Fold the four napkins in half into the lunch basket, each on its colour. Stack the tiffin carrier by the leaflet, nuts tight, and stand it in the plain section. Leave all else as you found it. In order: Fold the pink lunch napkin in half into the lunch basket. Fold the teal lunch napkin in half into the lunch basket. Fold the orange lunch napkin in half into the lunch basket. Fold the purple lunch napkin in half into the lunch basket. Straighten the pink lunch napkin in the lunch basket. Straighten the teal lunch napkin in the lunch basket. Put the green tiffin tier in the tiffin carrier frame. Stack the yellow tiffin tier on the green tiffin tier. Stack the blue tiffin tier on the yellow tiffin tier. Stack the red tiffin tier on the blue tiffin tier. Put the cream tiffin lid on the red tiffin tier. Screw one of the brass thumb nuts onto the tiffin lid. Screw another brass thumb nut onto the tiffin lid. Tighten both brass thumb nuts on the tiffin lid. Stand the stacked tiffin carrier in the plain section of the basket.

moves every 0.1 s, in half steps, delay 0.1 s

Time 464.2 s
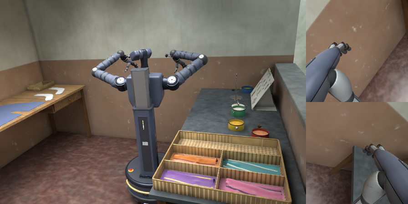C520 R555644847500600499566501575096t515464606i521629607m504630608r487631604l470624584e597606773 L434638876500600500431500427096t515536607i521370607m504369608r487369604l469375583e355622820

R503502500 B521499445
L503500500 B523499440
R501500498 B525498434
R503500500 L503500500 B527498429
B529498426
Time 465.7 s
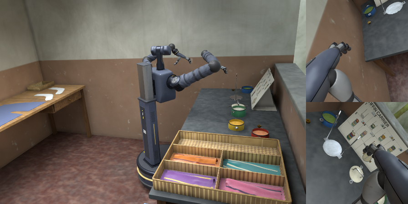C520 R632644785499600499600501502096t515464606i521629607m504630608r487631604l470624584e605606704 L571638894500600499400500502096t515536607i521370607m504369608r487369604l469375583e477622914

B529498425
B528498430
B526498433
B524498437
R500500500 B522498443
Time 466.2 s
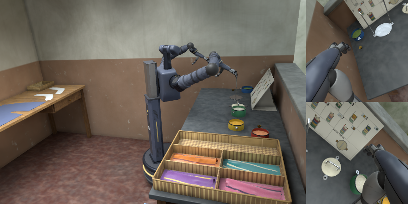C520 R643644753499600500597501474096t515464606i521629607m504630608r487631604l470624584e595606683 L615638875499600500404499529096t515536607i521370607m504369608r487369604l469375583e530622920

B520498449
R499498502 B517498455
B515499461
B512499467
R499500502 L498500503 B509499473
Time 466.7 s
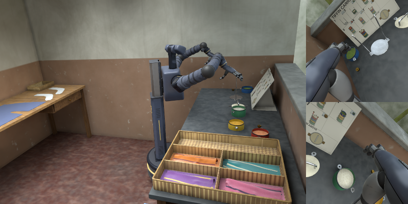C520 R646644731499600500590501457096t515464606i521629607m504630608r487631604l470624584e586606670 L641638855499600500411499546096t515536607i521370607m504369608r487369604l469375583e565622916

B507499480
B505499488
R500498503
B507499498
L496498502 B513499499
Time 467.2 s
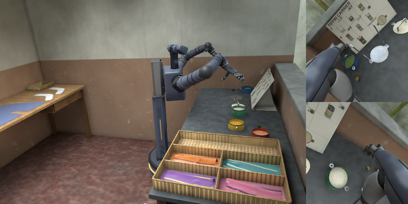C520 R646644724499600500587501452096t515464606i521629607m504630608r487631604l470624584e583606667 L648638848499600500414499552096t515536607i521370607m504369608r487369604l469375583e576623913

B514499502
hold
hold
hold
hold
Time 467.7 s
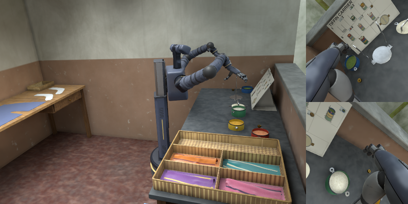C520 R651644724499600500588501452096t515464606i521629607m504630608r487631604l470624584e588606667 L653639849499600500414499551096t515536607i521370607m504369608r487369604l469375583e580623913

hold
hold
hold
hold
hold
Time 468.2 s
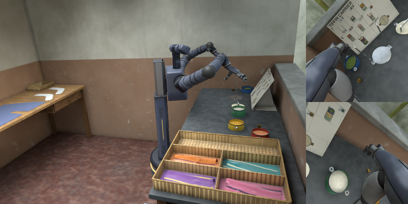C520 R651644724499600500587501451096t515464606i521629607m504630608r487631604l470624584e587606667 L652638848499600500414500552096t515536607i521370607m504369608r487369604l469375583e581623913

hold
R507538490500502500500t500504505i500495504m500495504r500495505l501496504 L519500514500510500500t500495505i500506505m500505505r500505504l502504505 B500500500
R513576482500506500500 L537500531500518500500
R518592476500508500500i500496504m500495504r500495505 L545502537500522500500m500506505r500505504l502504505
R520590477500508500500i500501500m499500500r500497502e507532488 L546504535500522500500t500497502i500504503m500505503r500504504l501504504
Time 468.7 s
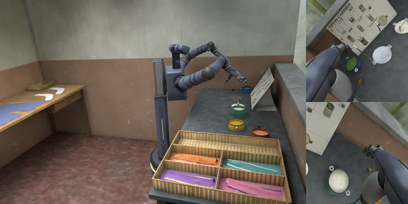C520 R651652722499600500586501450096t515467610i521626610m504627611r487628608l471620589e588609665 L656638852499600500418500557096t515533610i521375611m504373612r487373607l470378587e582623913

R518586476500506500500t500507503i500497502m500498501e507530490 L544504535500522500500t500497502m500504502r500504503
R515584476500506500500t500501500i500499501m500499501e509532492 L544502535500522500500t500497502
R515586476500508500500t500505503i500496503m500498501e510534493 L546500535498522499500t500499501i500501501
R516586479t500513507i500491504m500496501e511534496 L544502531500522500500t500489506i500507504m500504502
R512570487500504500500t500499500i500499501m500500501 L532502524501518498500t500499500i500501500m499500500
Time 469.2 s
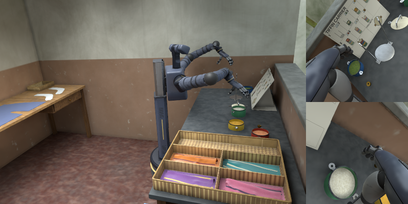C520 R656675716498600500583501444096t515471612i521624612m504624613r487625610l471618591e590618663 L668639861499600499432500573096t515529614i521378614m504378615r487378611l471382591e589624909

R505552494t500495497i500503498 L518500516501512498500t500491504i500505502m500503501
R503544500t500491495m500502500 L510498513500508500500t500505497i500496498m500498499
R502544501 L507498510500508500500
R500542500 L507500508500506500500
R498536499 L506500505m500499500
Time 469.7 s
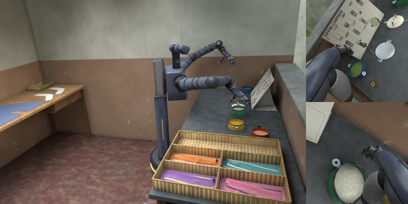C520 R658691714498600500582501443096t515470612i521623612m504624614r487625610l471618591e593624663 L674639866499600500441500581096t515526615i521380615m504379615r487378611l471382591e594624906

R497530498 L505500504500502500500
R497530498e504506501 L502500504
R498530499 L502500504
R500530500 L504500505
R502518501 L503500502500502500500
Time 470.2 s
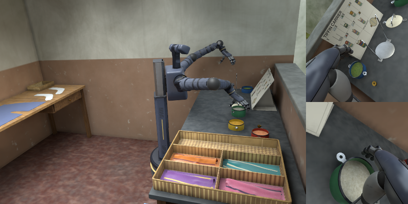C520 R658700713498600500582501442096t515470612i521624612m504624613r487625610l471618591e595627663 L675639867499600499443500582096t515528614i521379614m504378615r487378611l471382591e595623905

hold
hold
hold
hold
Rt500503502i500497503m500496503r500496503l500495504
Rt500504503i500496504m500495504r500495504l501495505
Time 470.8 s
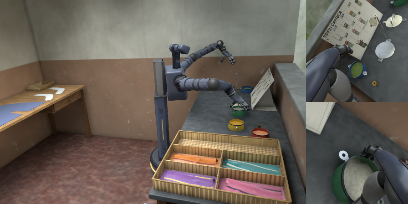C520 R658702713498600500582501443096t515470612i521624612m504624613r487624610l471618591e595628664 L675639867499600499444500583096t515528614i521379614m504378615r487378611l471382591e595623905

Ri500495504m500495504r500495504l500494505
Rt500503502i500493505m500495504r500495504l500494505
Rt500502501i500493504m500495503r500495504l500496503
Rt500502502i500494504m500495504r500494504l500495503
Rt500504502i500494503m500495503r500494503l500494504
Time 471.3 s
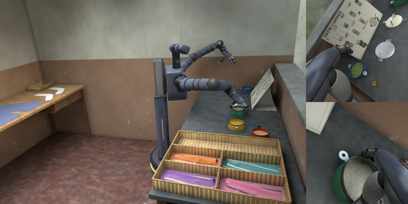C520 R658702713498600500582501443096t515475616i521615619m504616620r488616617l472608600e595628663 L675639867499600499444500583096t515528614i521379614m504378615r487378611l471382591e595623905

Rt500504502i500495503m500495503r500493503
Rt500505503i500499500m500494503r500494503l500497502
Rt500504503m500495503l500498501
Rt500504502m500495502r500496502l500496502
Rt500507503m500499500r500496501l500495502
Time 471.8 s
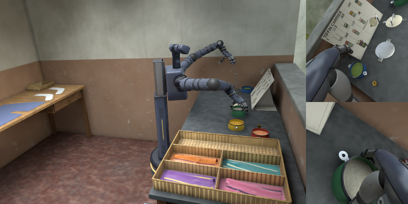C520 R658702713498600500582501443096t515481620i521612620m504609624r488608621l472601604e595628663 L675639867499600499444500583096t515528614i521379614m504378615r487378611l471382591e595623905

Rt500507502i500498501m500497500r500498500l500503498
Rt500518504i500492503m500494501l500505497
Rt500529505i500487504m500490502r500496501
R500502500t500529504i500485504m500488502r500494502l500502499
Rm500486501r500493502l500501500
Ri499488503r501492502
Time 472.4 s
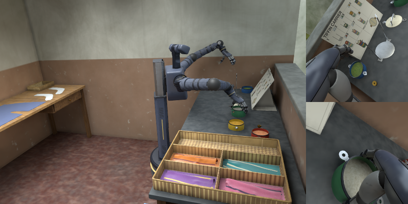C520 R658702714499600500582501443096t515490622i522608622m504609625r487606621l472601604e595628663 L675639867499600499444500583096t515528614i521379614m504378615r487378611l471382591e595623905

Rt499525503l500502499
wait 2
R501492498t499524503m501485502r501491502l500499501
R501480498
R503466500
R500458503t495523502i498486504m502483502l500501499
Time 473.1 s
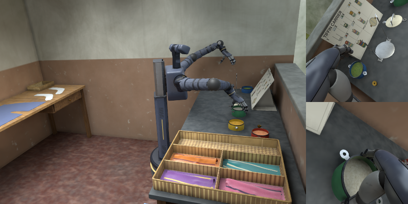C520 R658701713498600500582502443096t517491623i522609621m503610624r487607621l472602603e595628663 L676639867499600500444500583096t515528614i521379614m504378615r487378611l471382591e595623905

R499454504
R499456502t494523502r502493502l500502499
R500458500t493523502l500503498e490480500
R500460503e493480502
R507452518500494500500t493522502m503482502r503491502l500498501e501478508
